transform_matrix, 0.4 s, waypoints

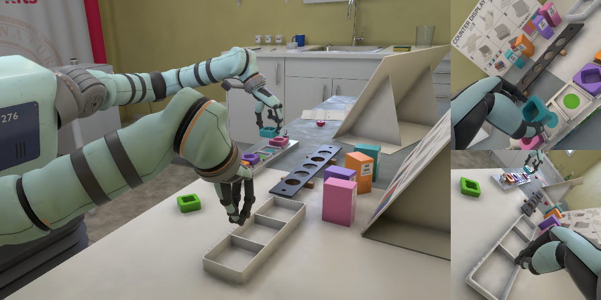R 598 114 87, 0 0 -100, 6 100 0, 0, tips 11 42 102, 18 38 104, 4 40 104. L 427 587 84, 0 0 -100, -100 5 0, 24, tips 13 -14 104, 13 -64 105, 5 -38 53. Base. Camera 873 -328 384, -51 79 -33, 85 53 -5
right matrix: -0.998 0.063 0.002 0.598 0.063 0.998 0.003 0.114 -0.002 0.003 -1.000 0.087; gripper: 0.000; thumb: 0.011 0.042 0.102; index: 0.018 0.038 0.104; middle: 0.004 0.040 0.104
left matrix: -0.052 -0.999 -0.003 0.427 -0.999 0.052 0.005 0.587 -0.005 0.003 -1.000 0.084; gripper: 0.024; thumb: 0.013 -0.014 0.104; index: 0.013 -0.064 0.105; middle: 0.005 -0.038 0.053
base: 0.000 0.000 0.000

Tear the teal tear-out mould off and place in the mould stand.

right matrix: -0.998 0.063 0.001 0.598 0.063 0.998 0.003 0.114 -0.001 0.003 -1.000 0.087; thumb: 0.016 0.062 0.090; index: 0.016 0.024 0.095; middle: 0.004 0.032 0.100
left matrix: -0.052 -0.999 -0.007 0.427 -0.999 0.052 -0.004 0.587 0.005 0.007 -1.000 0.052; gripper: 0.009; thumb: 0.014 -0.036 0.099; index: 0.015 -0.043 0.100; middle: 0.005 -0.037 0.053
